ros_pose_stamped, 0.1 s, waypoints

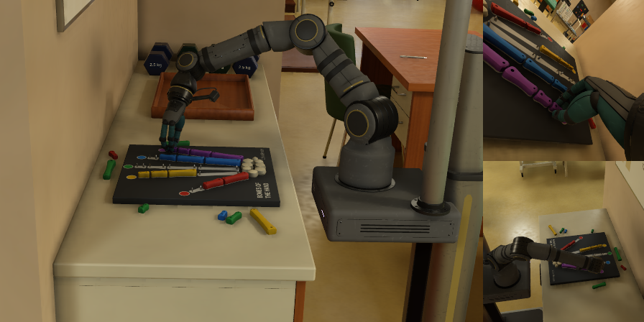R 539 -65 30, 5 9 -99, 43 90 10, 9, tips 12 27 105, 18 48 106, 4 49 105. Base. Camera 466 1688 658, -5 -93 -35, -100 4 4
pose: {position: {x: 0.5389, y: -0.0653, z: 0.0301}, orientation: {x: 0.219, y: 0.974, z: 0.048, w: 0.014}}
gripper: {position: 0.0093}
thumb: {thumb_x: 0.0122, thumb_y: 0.0265, thumb_z: 0.1047}
index: {index_x: 0.0177, index_y: 0.0480, index_z: 0.1057}
middle: {middle_x: 0.0037, middle_y: 0.0488, middle_z: 0.1052}
base: {forward: 0.0000, left: 0.0000, turn_left: 0.000}

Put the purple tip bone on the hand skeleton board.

pose: {position: {x: 0.5388, y: -0.0653, z: 0.0376}, orientation: {x: 0.214, y: 0.975, z: 0.048, w: 0.017}}
gripper: {position: 0.0154}
thumb: {thumb_x: 0.0122, thumb_y: 0.0231, thumb_z: 0.1045}
index: {index_x: 0.0177, index_y: 0.0510, index_z: 0.1057}
middle: {middle_x: 0.0037, middle_y: 0.0518, middle_z: 0.1052}
base: {forward: 0.0000, left: -0.0006, turn_left: 0.000}
